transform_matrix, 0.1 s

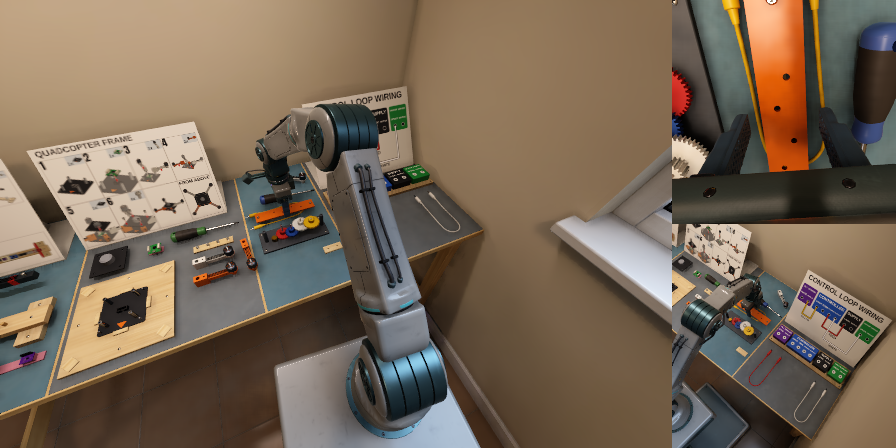R 642 114 33, 1 0 -100, 99 10 1, 58. Base. Camera -1 127 643, 63 -20 -75, -29 -96 0
matrix: -0.099 0.995 0.010 0.642 0.995 0.100 -0.002 0.114 -0.003 0.010 -1.000 0.033; gripper: 0.058
base: 0.000 0.000 0.000

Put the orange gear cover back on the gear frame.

matrix: -0.100 0.995 0.011 0.642 0.995 0.100 -0.002 0.114 -0.003 0.011 -1.000 0.021
